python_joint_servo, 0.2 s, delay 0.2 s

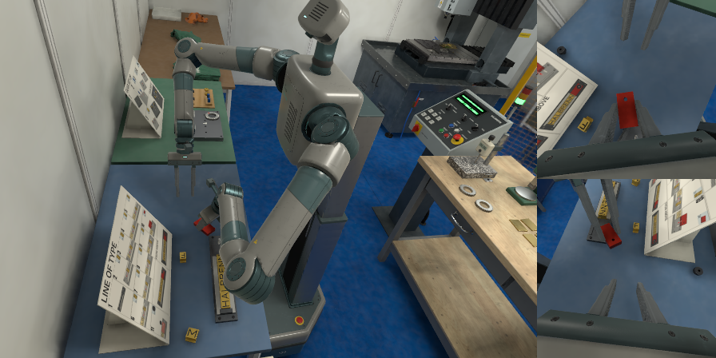R joints 83 40 -125 118 -118 28 1, 464 -86 942, 3 50 -87, 100 -5 0, 46. L joints 52 41 -99 132 -153 67 47, 403 68 924, 26 -35 -90, -80 -60 0, 39. Torso joints 903. Camera 512 930 1910, -27 -72 -64, -96 24 14
right.servo_j([1.443, 0.693, -2.189, 2.055, -2.058, 0.497, 0.018])
right.gripper.move(0.046)
left.servo_j([0.913, 0.709, -1.725, 2.310, -2.663, 1.177, 0.816])
left.gripper.move(0.039)
torso.move(0.903)

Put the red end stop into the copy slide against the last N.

left.servo_j([1.045, 0.838, -1.863, 2.322, -2.503, 0.935, 0.432])
left.gripper.move(0.028)
